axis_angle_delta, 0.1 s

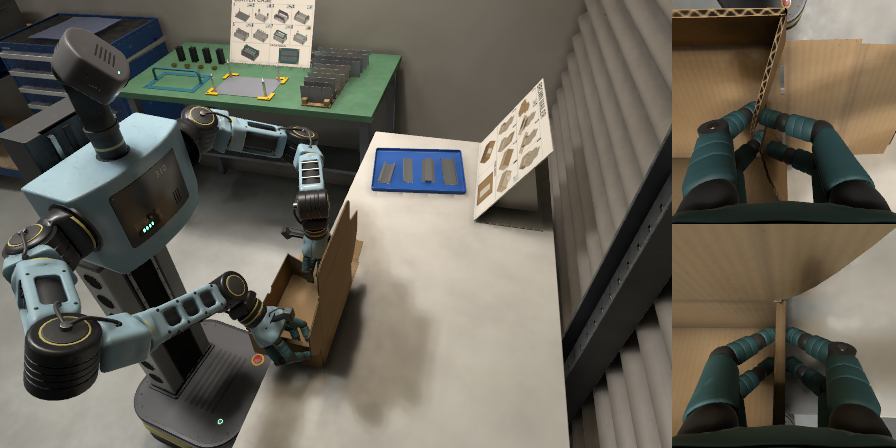R 503 -96 848, 64 9 -76, 14 -99 0, 5, tips 19 -13 130, 19 8 129, -19 8 129, -19 -16 128. L 433 143 837, -1 0 -100, -10 100 0, 0, tips 19 -17 115, 19 -31 134, -19 -26 134, -19 -11 113. Base. Camera 817 -522 1687, -33 66 -67, 92 40 -6

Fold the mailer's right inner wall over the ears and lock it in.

right position: -0.1 0.0 -0.7; rotation: 0.20 0.89 -0.41 0.2; gripper: 0.0; thumb: 0.0 0.3 -0.1; index: 0.0 -0.2 -0.1; middle: 0.0 -0.3 -0.1; ring: 0.0 -0.2 0.1
left position: 0.0 0.1 -0.2; rotation: 0.95 0.27 -0.19 1.0; thumb: 0.0 -0.9 -1.0; index: 0.0 2.4 -0.5; middle: 0.0 2.0 -0.5; ring: 0.0 -0.9 -0.9
base: 0.0 0.0 0.0
